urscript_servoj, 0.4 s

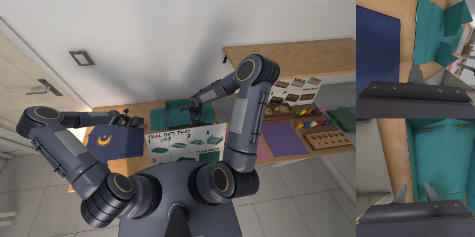R joints 1 48 3 105 -37 31 -58, 456 -160 88, 1 7 -100, 100 2 1, 46. L joints 35 61 20 93 6 36 -28, 474 164 45, 2 -68 -74, 1 -74 68, 0. Torso joints 589. Base. Head -8 58. Camera 41 -8 809, 52 -7 -85, -14 -99 0
servoj([0.0220, 0.8449, 0.0498, 1.8340, -0.6411, 0.5494, -1.0178]) # right
rq_move(149) # right
servoj([0.6057, 1.0704, 0.3412, 1.6152, 0.1119, 0.6311, -0.4936]) # left
rq_move(255) # left
set_torso([0.589])
set_base([0.000, 0.000, 0.0000])
set_head([-0.1380, 1.0109])

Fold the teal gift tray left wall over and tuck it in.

servoj([0.0209, 0.9667, -0.0018, 1.8030, -0.6821, 0.4519, -0.9859]) # right
servoj([0.6966, 1.1662, 0.3953, 1.5370, 0.1283, 0.7023, -0.5856]) # left
set_base([0.000, 0.000, 0.0001])
set_head([-0.1397, 1.0111])
